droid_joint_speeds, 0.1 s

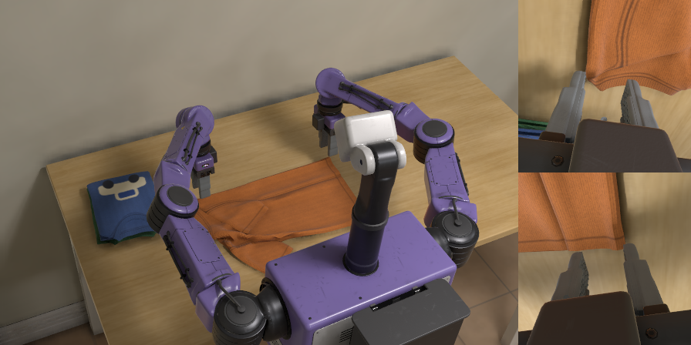R joints 95 34 80 56 -43 -113 -31, 622 -289 71, -13 0 -99, 99 0 -13, 37. L joints 100 9 67 48 -31 -105 -22, 620 98 72, -13 0 -99, -99 0 13, 37. Torso joints 669. Base. Camera -642 590 1466, 63 -33 -70, -44 -90 3

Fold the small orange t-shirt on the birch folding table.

[0.19, 0.33, -0.05, 0.60, 0.00, 0.05, 0.23, 0.58, 0.27, 0.27, -0.03, 0.69, -0.04, 0.17, 0.29, 0.57, 0.000, 0.000, 0.000, 0.00]
